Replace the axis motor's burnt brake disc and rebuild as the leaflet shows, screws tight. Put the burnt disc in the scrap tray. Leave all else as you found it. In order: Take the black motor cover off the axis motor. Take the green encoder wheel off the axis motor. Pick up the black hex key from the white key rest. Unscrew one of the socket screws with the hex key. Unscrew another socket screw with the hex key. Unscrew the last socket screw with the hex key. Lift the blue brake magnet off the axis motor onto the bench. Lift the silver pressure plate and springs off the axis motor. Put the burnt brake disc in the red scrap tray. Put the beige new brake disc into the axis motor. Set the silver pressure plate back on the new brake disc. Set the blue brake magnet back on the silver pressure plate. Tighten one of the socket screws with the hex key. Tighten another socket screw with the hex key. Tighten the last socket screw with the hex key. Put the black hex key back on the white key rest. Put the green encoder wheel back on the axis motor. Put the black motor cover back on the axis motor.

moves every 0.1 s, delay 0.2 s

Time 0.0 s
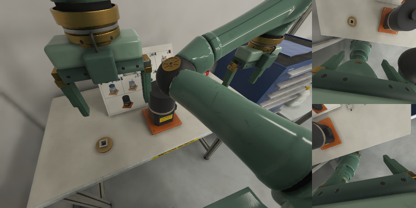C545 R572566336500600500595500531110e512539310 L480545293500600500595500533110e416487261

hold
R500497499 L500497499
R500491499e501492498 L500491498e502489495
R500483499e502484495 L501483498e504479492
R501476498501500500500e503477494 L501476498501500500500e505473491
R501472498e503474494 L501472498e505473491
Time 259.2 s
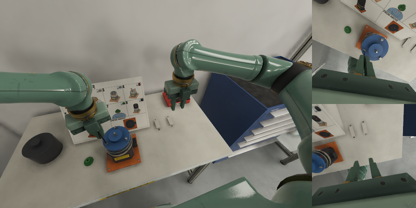C545 R522593334500600500595500531029e592547319 L449599306500600500577500563004e393519268

hold
hold
L500501499
L500503499
L500504499
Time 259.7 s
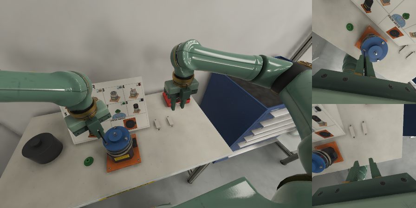C545 R522593334500600500595500531029e592547319 L449600306500600500575500567004e394519268

L500503500
L500502500500516500500
L500501499500538500500
L500500499500553500500
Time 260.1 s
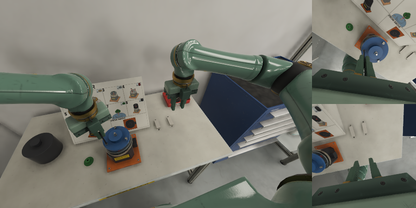C545 R522593334500600500595500531029e592547319 L449601306500600500580500561004e393520269

L500500500500557500500
L500500500500556500500
L500500500500557500500
L500500500501557500500
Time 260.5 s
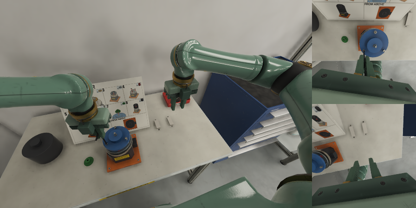C545 R522593334500600500595500531029e592547319 L449601306500600500599500487004e391527268

L500500500501557500500
L500500500501557500500
L500500500500557500500
L500500500500556500500
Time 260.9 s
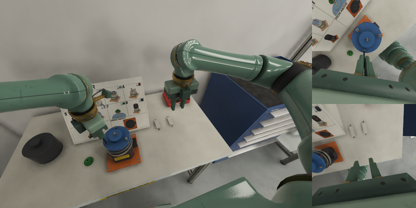C545 R522593334500600500595500531029e592547319 L449601306500600500558500418004e389533268

L500500500501557500500
L500500500501557500500
L500500500501556500500
L500500500501557501500
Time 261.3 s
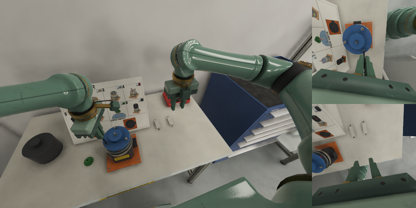C545 R522593334500600500595500531029e592547319 L449601306500600499490499400004e389538267

L500500500501557500500
L500500500501557500500
L500500500501557500500
L500500500501556500500e502519498
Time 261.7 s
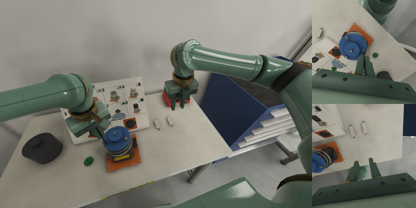C545 R522593334500600500595500531029e592547319 L449601306500600499415500448004e389546267

L500500500501556500500
L500500500501556500500
L500500500501557501500
L500500500501557501500
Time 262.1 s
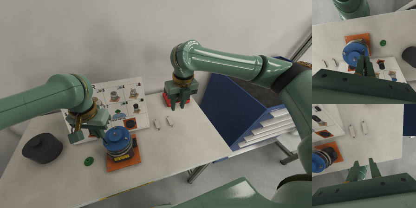C545 R522593334500600500595500531029e592547319 L449602306500600500403500526004e389553266

L500500500501557500500
L500500500501557500500e505519498
L500500500501556500500
L500498500500540500500
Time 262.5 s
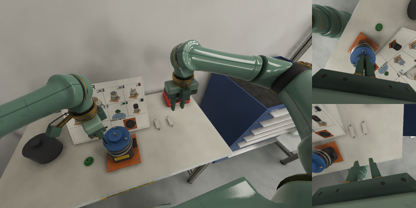C545 R522593334500600500595500531029e592547319 L449602306500600500445500583004e390558266

L500496500500519500500
L500494500501502501500
L500495499500479500500
L500497499500458500500
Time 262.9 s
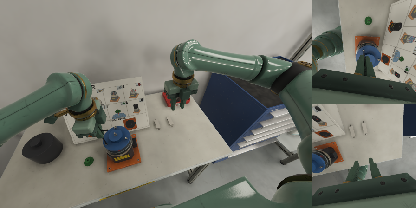C545 R522593334500600500595500531029e592547319 L449601306500600500488500599004e392562265

L500499500500446499500e496485501
L500500500500444499500
L500500499499443499500
L500499499499443500500
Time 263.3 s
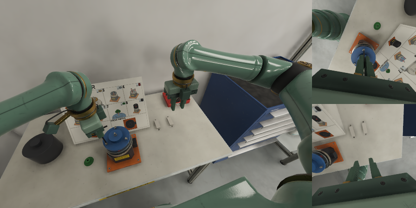C545 R522593334500600500595500531029e592547319 L449600306500600500427500569004e390555266

L501499499500443500500
L501499499500444500500
L500499499500443499500e498487500
L500499500500443499500
